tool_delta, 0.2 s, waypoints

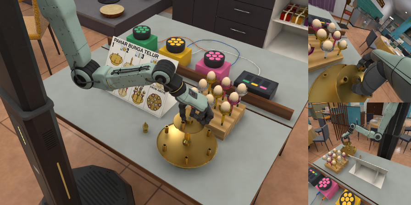R 158 840 865, 0 100 2, 99 0 -15, 56, tips 19 19 149, 33 94 150, 6 94 150, -13 51 67. Base. Camera 1060, 0 66 75, 100 0 0

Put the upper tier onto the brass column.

R501501502500500500485t502518497i497492499m502492498r500500500 B500500500
